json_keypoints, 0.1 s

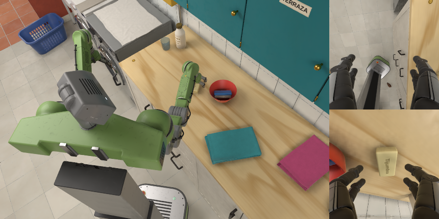R 726 -248 84, 38 -4 -92, 16 99 2, 94, tips 18 -55 147, 18 55 147, -18 55 147, -18 -55 147. L 605 315 296, 0 0 -100, 60 -80 0, 126, tips 18 74 147, 18 -74 147, -18 -74 147, -18 74 147. Camera -333 -422 1395, 52 21 -83, 18 -97 -14
{"right": {"points": [680.2, -243.7, 194.7, 717.1, -304.6, 82.6, 734.9, -191.8, 85.3], "thumb": [18.4, -55.1, 146.7], "index": [18.4, 55.2, 146.9], "middle": [-18.4, 55.4, 147.0], "ring": [-18.4, -55.1, 146.6]}, "left": {"points": [605.3, 315.2, 415.9, 649.3, 256.6, 296.0, 561.3, 373.3, 295.8], "thumb": [18.4, 74.0, 146.6], "index": [18.4, -74.1, 146.5], "middle": [-18.4, -74.1, 146.5], "ring": [-18.4, 74.1, 146.5]}}

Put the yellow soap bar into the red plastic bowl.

{"right": {"points": [682.9, -235.0, 182.5, 720.1, -296.1, 70.3, 738.3, -182.9, 73.4], "thumb": [18.4, -55.2, 146.6], "index": [18.4, 55.6, 146.9], "middle": [-18.4, 55.8, 146.9], "ring": [-18.4, -55.4, 146.6]}, "left": {"points": [605.5, 315.2, 415.7, 649.4, 256.6, 295.9, 561.5, 373.3, 295.6]}}
